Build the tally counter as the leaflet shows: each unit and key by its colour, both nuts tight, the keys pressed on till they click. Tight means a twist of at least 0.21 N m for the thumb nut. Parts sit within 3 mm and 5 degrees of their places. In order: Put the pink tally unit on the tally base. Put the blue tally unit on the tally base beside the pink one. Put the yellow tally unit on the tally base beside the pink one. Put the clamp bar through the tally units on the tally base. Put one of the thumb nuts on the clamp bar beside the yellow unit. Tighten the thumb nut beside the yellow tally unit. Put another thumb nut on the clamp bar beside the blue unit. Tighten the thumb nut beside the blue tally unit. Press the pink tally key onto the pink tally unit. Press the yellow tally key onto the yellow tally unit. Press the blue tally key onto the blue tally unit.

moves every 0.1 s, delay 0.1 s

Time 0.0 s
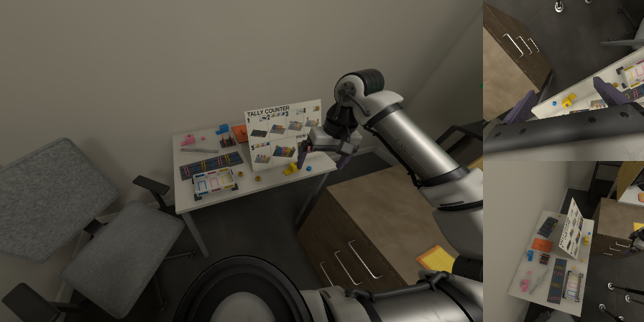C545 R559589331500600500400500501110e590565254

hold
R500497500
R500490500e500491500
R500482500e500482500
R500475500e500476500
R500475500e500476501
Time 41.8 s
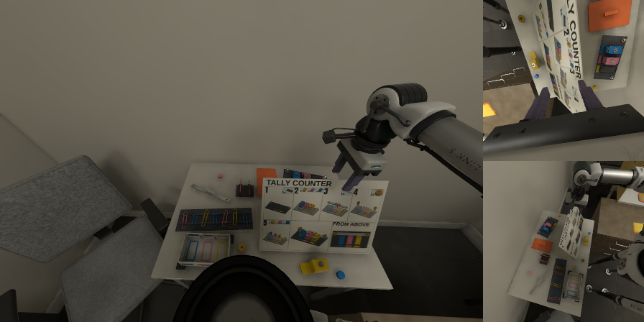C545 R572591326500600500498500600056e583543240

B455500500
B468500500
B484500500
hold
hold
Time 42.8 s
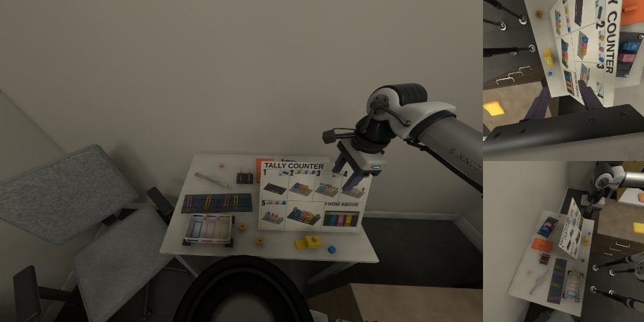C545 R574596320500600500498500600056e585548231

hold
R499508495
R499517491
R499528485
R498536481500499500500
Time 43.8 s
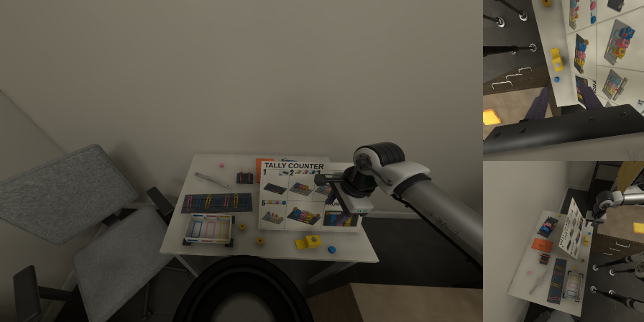C545 R573623306500600500497500600056e586560218

R497548492
R498549495
R498548496
R498544497
R498537498
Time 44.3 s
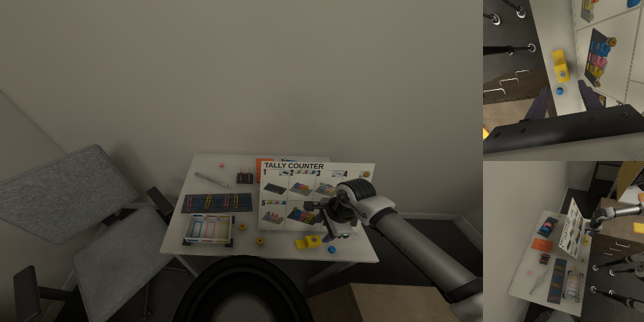C545 R572648303500600500496500600056e587572215

R499528498
R500520498
R500511499
hold
hold
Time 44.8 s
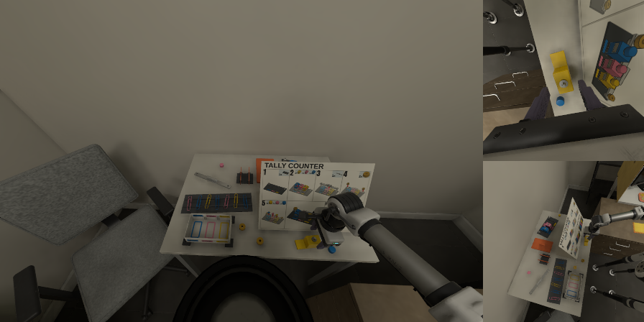C545 R572659302500600500496500600056e588579216

hold
R499504500
R499509500500499500500
R498515500500498500500
R498518500500497500500
R497519500
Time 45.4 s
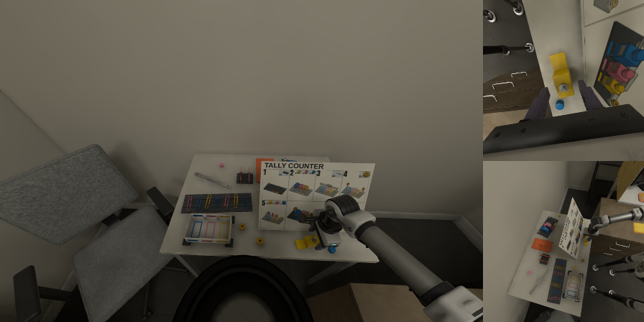C545 R571664302500600500495500600056e588580216

R498517500500498500500
R499513500
R499509500500499500500
R499505500
hold
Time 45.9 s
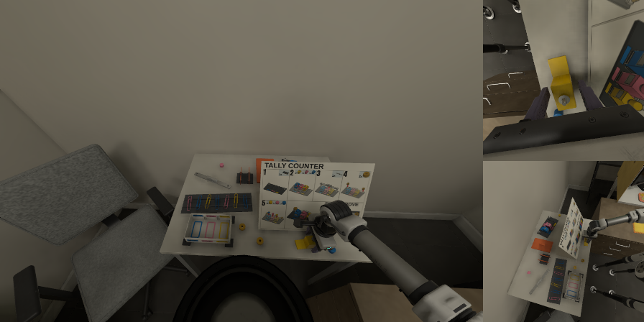C545 R570671302500600500492500600056e589584218

hold
R500500500500500500460
R500500500500500500460
R500500500500500500460
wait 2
R500500500500500500460
hold
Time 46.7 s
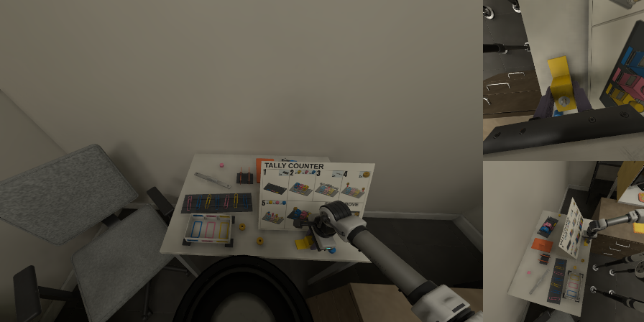C545 R570671302500600500492500600034e589584218

hold
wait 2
R500491500
R500481500e499493497
R500470500
R500462500
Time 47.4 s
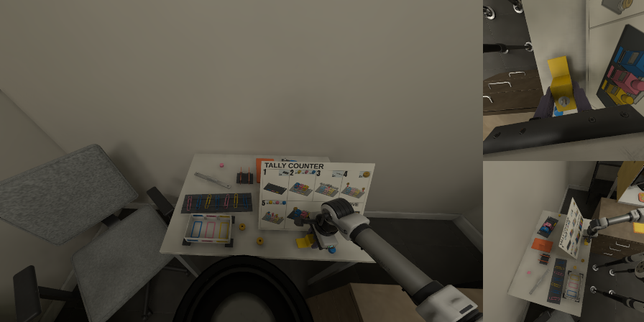C545 R570666302500600500492500600034e589583217

R501456501500502500500
R502455502500505501500
R502460503500510501500
R502465504500515500500
R502470505500517500500
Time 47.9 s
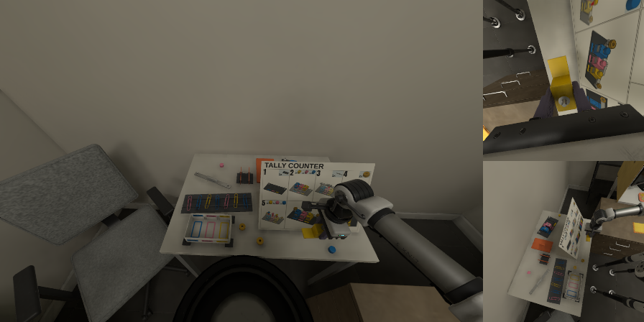C545 R571644303500600500502500600034e587571215

R503472506500517500500
R503474506500517500500
R502474506500517500500
R502475506500517500500
R503474505499518500500
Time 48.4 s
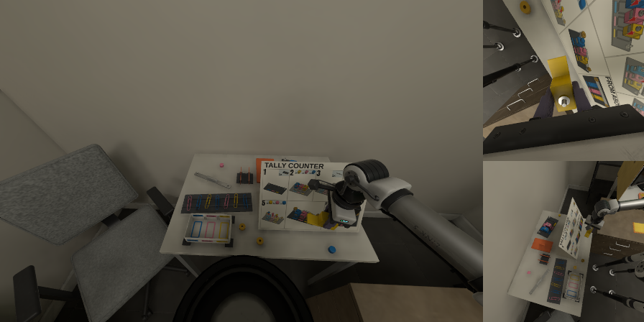C545 R572630306500600500532500595034e587563217

R503474505500518501500
R502474505500517500500e498488503
R503474505500517500500
R503474506500517500500
R503474506500517500500
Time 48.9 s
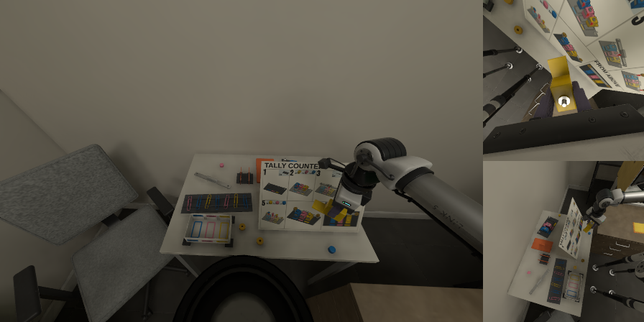C545 R573617309500600500560500580034e585556219

R503474506500517500500
R504475509500517500500e500493509
R506477513500517500500e504501514
R507479518500517500500e503496519
R508479522500517500500e501490522
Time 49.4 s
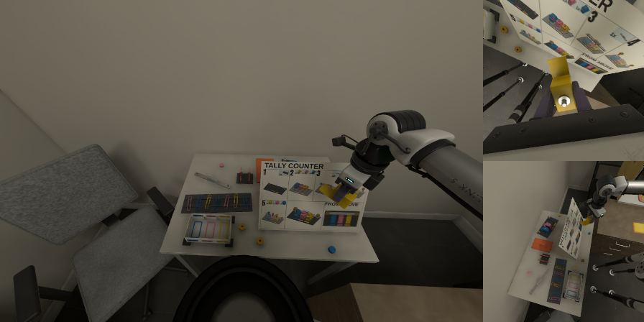C545 R576604314500600500582500557034e585551223

R509479524500517500500e499486524
R509480525500517500500e502494525
R508482523500515500500e504502525
R507485519500513500500e503502521
R505488514500510499500
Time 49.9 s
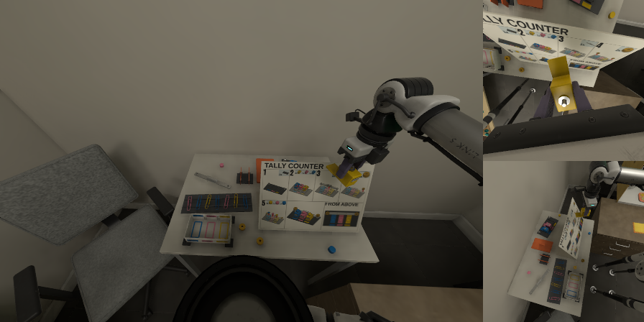C545 R580594326499600500595501531034e586547235

R503491510500507499500
R502495506
hold
R500500500500500500500
hold
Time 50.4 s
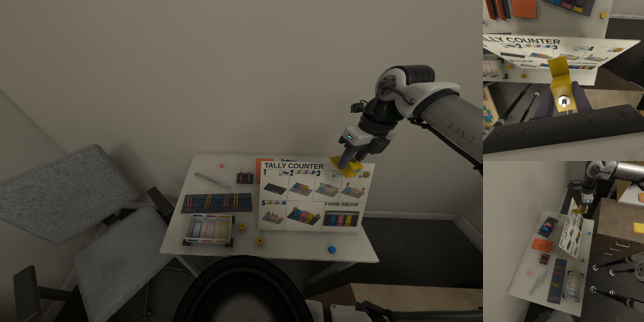C545 R581591329500600500597500523034e586546240

hold
Re504510501
Re506515503
hold
hold
hold
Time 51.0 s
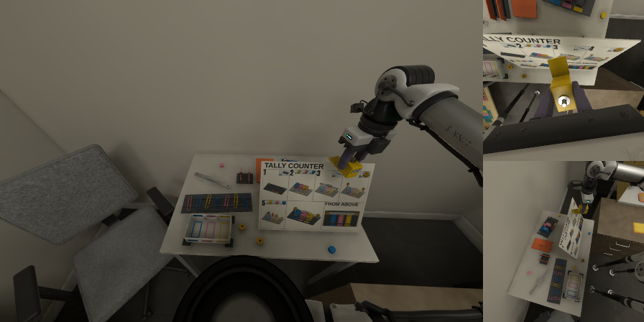C545 R581591329500600500597500523034e587550241

B502500500
B511500500
B525500500
B540500500
B552500500
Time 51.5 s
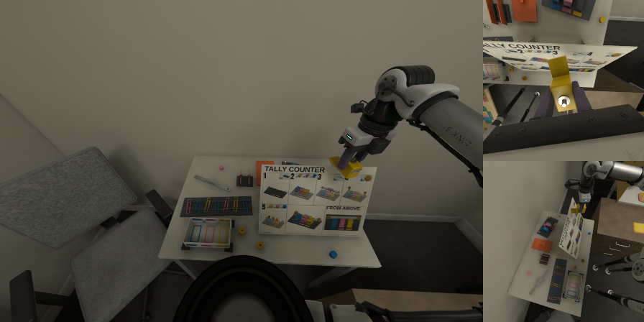C545 R579588334500600500597500523034e585547244

B559500500
B561500500
B557500500
B550500500
B538500500
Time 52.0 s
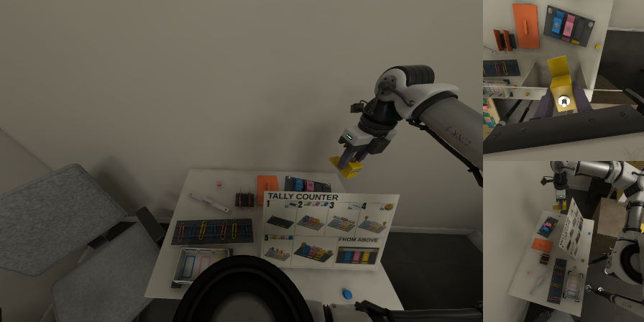C545 R579590337500600500597500524034e586549246

B524500500
hold
hold
hold
hold
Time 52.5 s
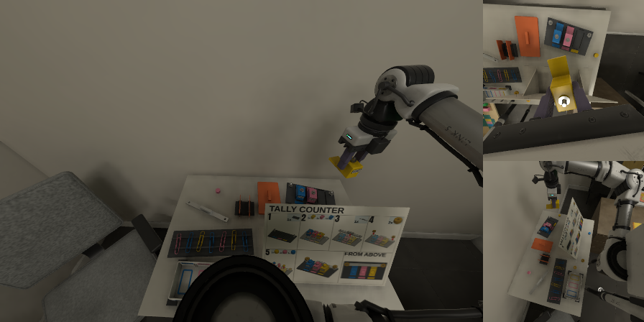C545 R579585333500600500597500523034e585544245

hold
hold
hold
hold
hold
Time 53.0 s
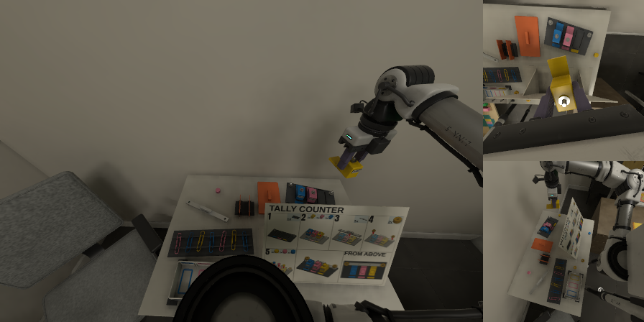C544 R579586333500600500597500523034e585544245

hold
R500504503500501500500
R501513509500503500500e500500506
R503525516500505500500e500499512
R505536522500507500500e499498517
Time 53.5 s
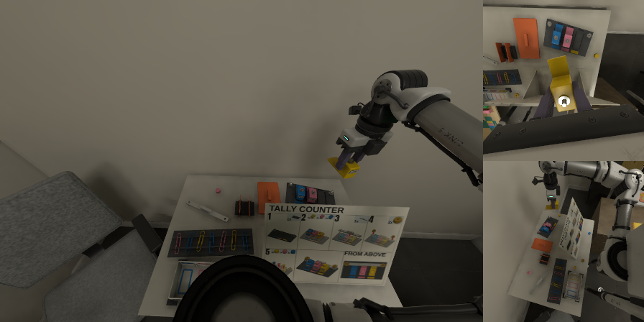C544 R580589336500600500598500520034e585545246

R506546526500510500500e499499522
R509555527501512500500e499501525
R512560527501514499500e498501528
R514562523501515499500e498503528
R517561519501514499500e497505528
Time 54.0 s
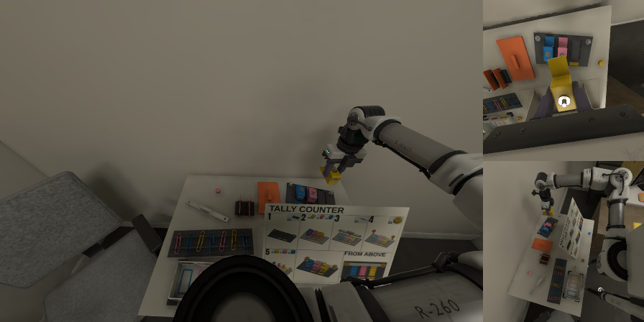C544 R584616349500600499600500500034e585545258

R520558514501514500500e497507526
R521552510501513500500e498509522
R520543506501511499500e498507519
R518533503501508499500e499508515
R513521501500505500500e499506510
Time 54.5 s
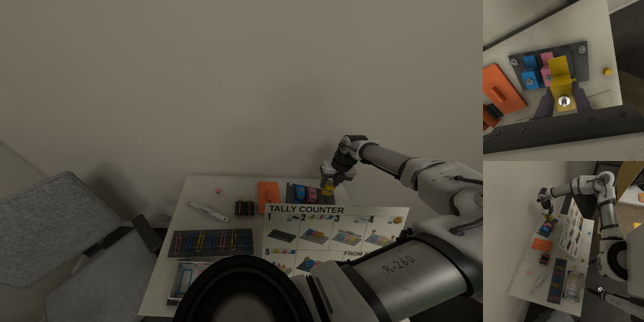C545 R596644350500600500598500478034e586550266

R506510500e499502505
Re499499502
hold
R500500500
hold
R500503500
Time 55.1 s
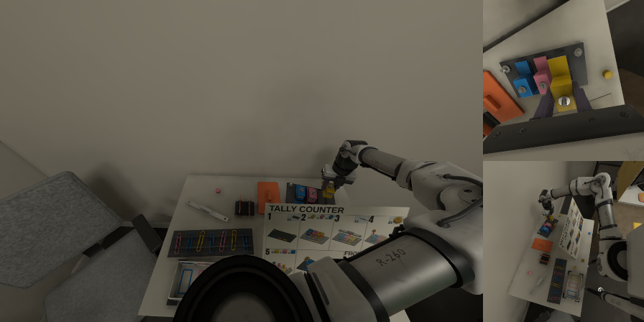C544 R597647355500600500597500475034e583550274

R500508500
R501514501
R502520501
R501522501501500499500
R501522501
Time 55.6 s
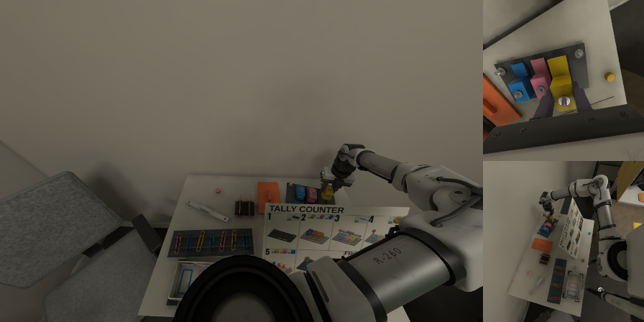C544 R597652355500600500597500475034e584553275

R501517500
R501513500
R501507500
R500503500
hold
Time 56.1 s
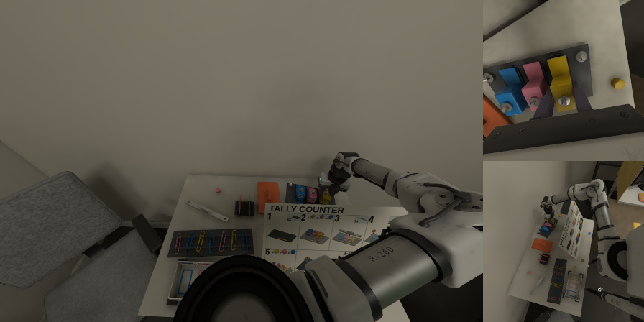C544 R597661355500600500597500475034e585558277

hold
hold
R500500500500501500500
R500501500
hold
R499502500
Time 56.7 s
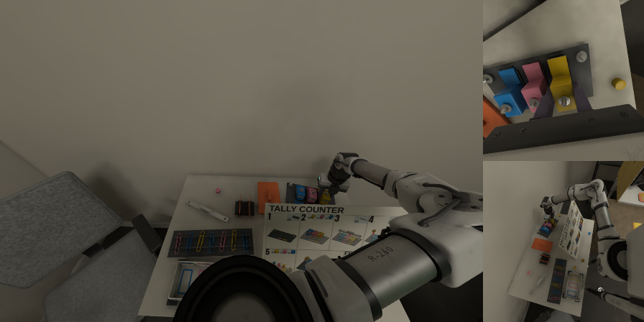C544 R597661355500600500597500474034e585558277

R499502500
R500502500
R500502500
R500502500
R500502500
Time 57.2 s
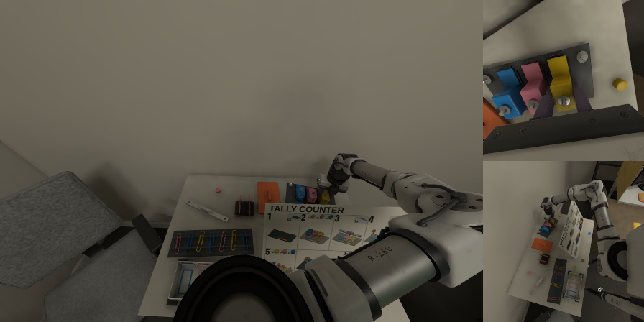C544 R597662355500600500597500474034e585559277

hold
R500502500
R500502500
R500502500
R500501500
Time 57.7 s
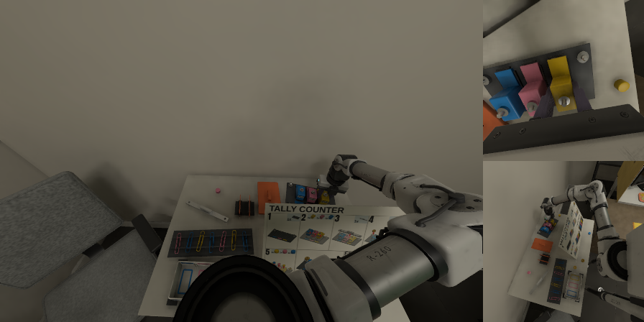C544 R597663355500600501597500474034e585560277

R500501500
hold
hold
R500501500500500500514
R500501500500500500507
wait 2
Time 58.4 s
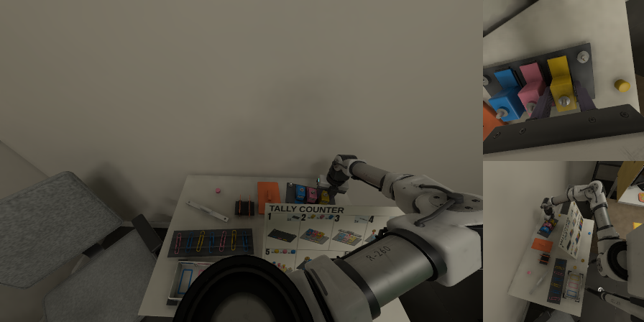C544 R597664355500600500597500474047e585560277

hold
hold
hold
hold
R500491500
R500481500
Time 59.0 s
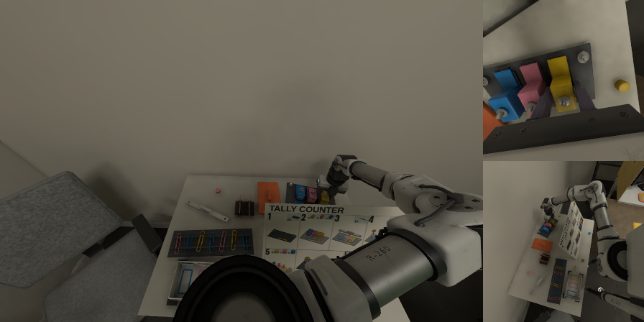C544 R597664355500600500597500474041e585560277

R500469500
R498463499500500500493
R491460500500497500500e500484486
R480464499499492500500e500487487
R469475500499488500500
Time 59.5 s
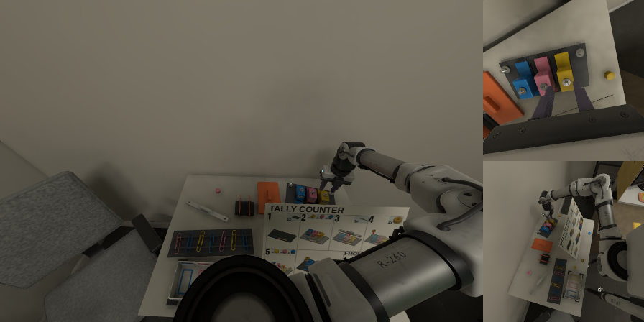C544 R595646355501600501597500477034e584552273

R460487501499484500500e499494497
R456495500500482501500e502504497
R456497499500482501500e501503499
R455496499500483501500
R454496500500483500500
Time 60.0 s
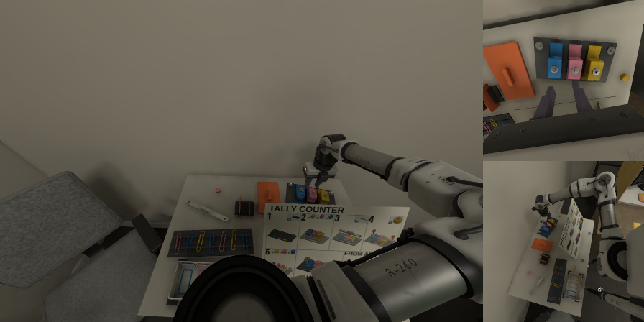C545 R573642350500600500600500510034e585550267

R453498500500483500500
R452500499499483500500e499505510
R452501498499484501500e501513511
R453503497500485501500e499511513
R453504496500486500500
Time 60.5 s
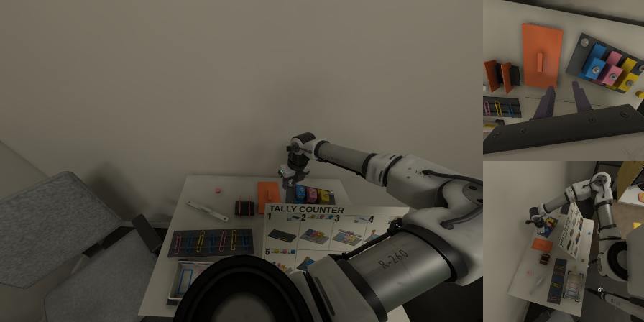C544 R549640354500600500594500535034e583550276

R452504495500486500500
R452503496500485500500
R453503496500485501500
R453503496500485501500
R453504495500485500500
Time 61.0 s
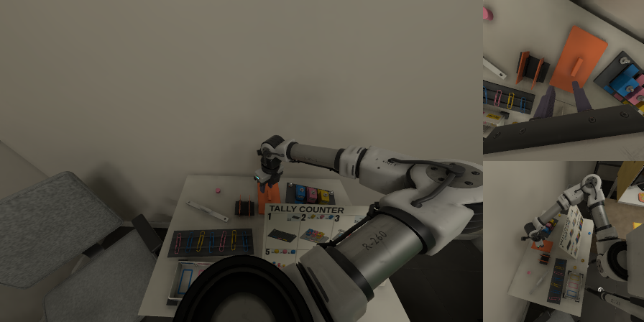C544 R525642352500600500581500559034e579551286

R453503495500485500500
R453503496500485500500
R452503496500485500500
R452503496500485500500
R453503496500485501500
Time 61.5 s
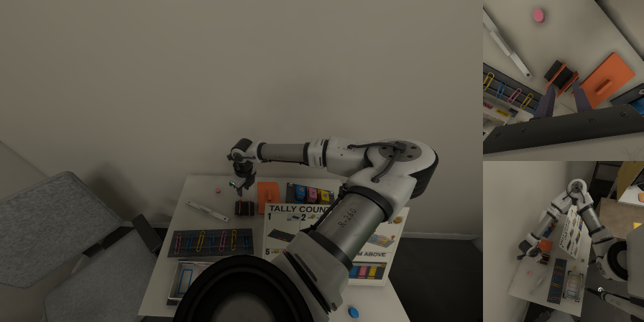C544 R500644350501600500562499578034e570552301

R453503496500486501500
R453505495500488500500
R454508494500490500500
R456512492500494500500
R458515491500497501500
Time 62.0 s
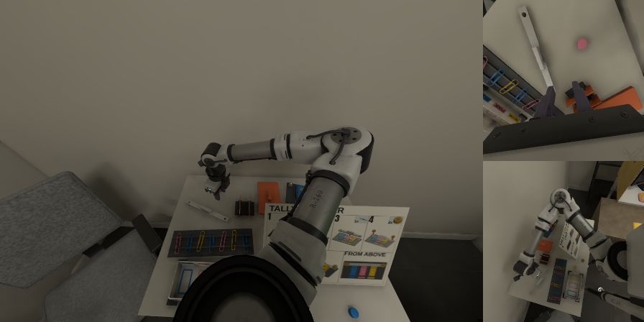C544 R476646347500600500543500590034e556555316

R462516491
R468514493
R476510494500500500500
R483507495
R491504497
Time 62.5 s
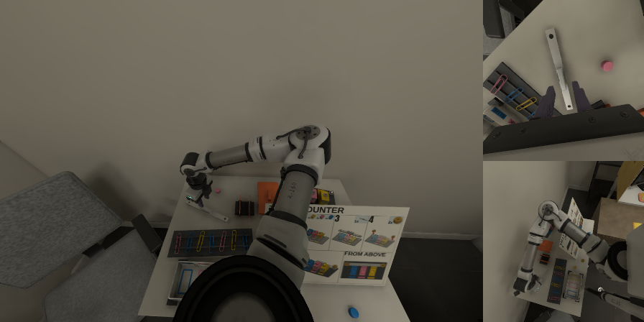C544 R459653343500600500542500591034e542561327

R496501499
hold
hold
R500504500
R500508500
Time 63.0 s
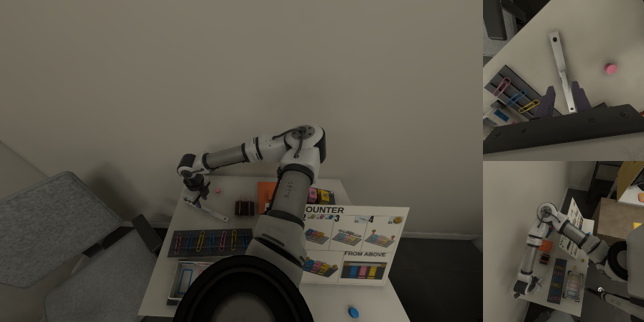C544 R457654343500600500542500591034e540562328

R500512500
R501515501
R501518500
R500519500
R499517500
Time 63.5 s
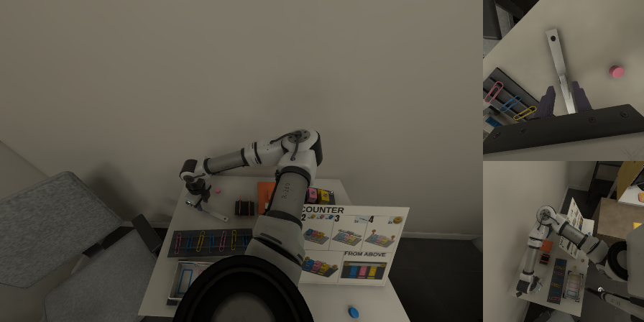C544 R457661343500600500542500591034e539566329

R499514501
R500511500
R500508500
R500504500
hold
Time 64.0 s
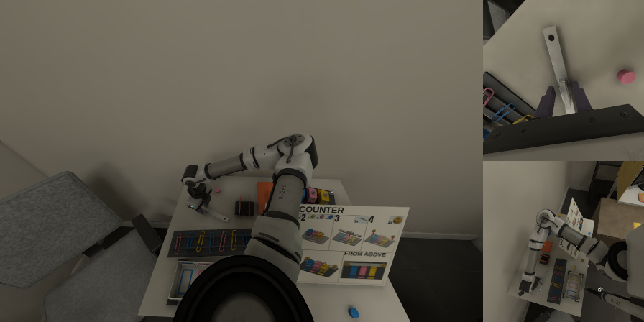C544 R457668343500600500542500591034e538570330

hold
R500500500500500500466
hold
hold
hold
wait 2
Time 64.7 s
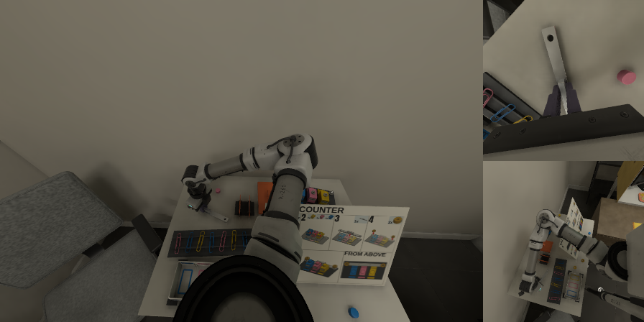C544 R457668343500600500542500591012e538570330

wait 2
R500491500
R500480500
R501467500
R504460500
R515460503500499500500
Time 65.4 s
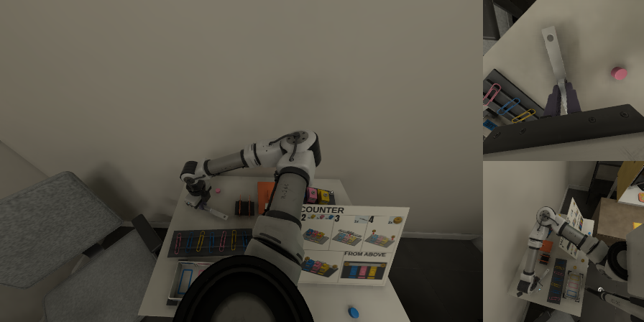C544 R457660343500600500542500591012e539566329

R527467506500498500500
R539479509500497500500
R546488511500496500500
R549493512500496500500
R549494512500496500500
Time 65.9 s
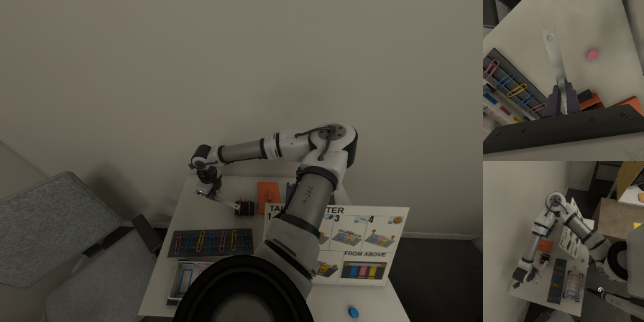C544 R473646347500600500538500592012e553556319

R549494511500496499500
R549494511500496499500
R549494511500496500500
R549494512500496500500e523501472
R549494511500496500500
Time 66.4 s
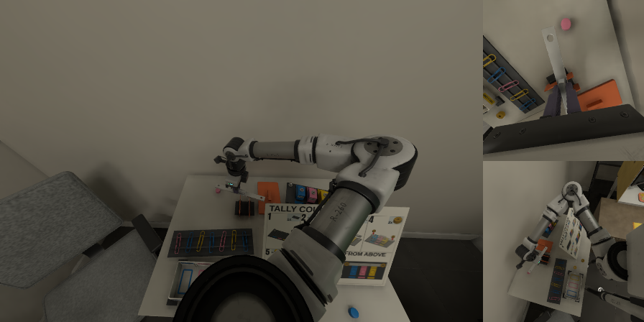C544 R498643352500600500531500595012e568553304

R549496509500496499500
R550498508
R550500507500499500500
R550502506
R549504505
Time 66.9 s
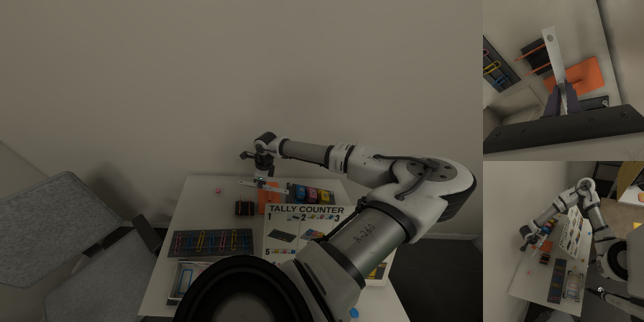C544 R524641357500600500526500597012e578554290

R549504505500500499500
R550504506
R551503506
R551504505
R550504504
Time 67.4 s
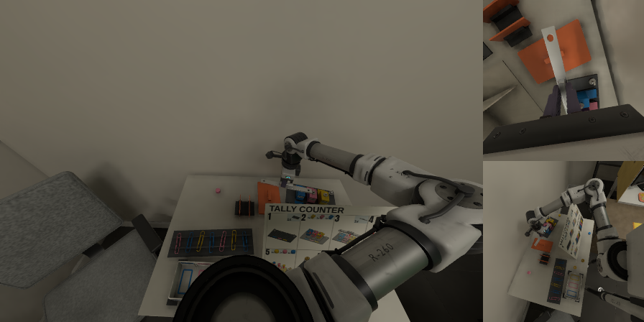C544 R550643360500600500526500597012e583557280

R548504505
R543504505
R538503504
R529502503
R520501503
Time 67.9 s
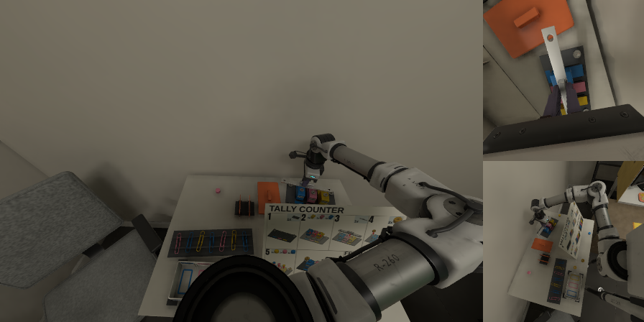C544 R573646362500600500526500597012e585561276

R510501502
hold
R500499500
hold
hold
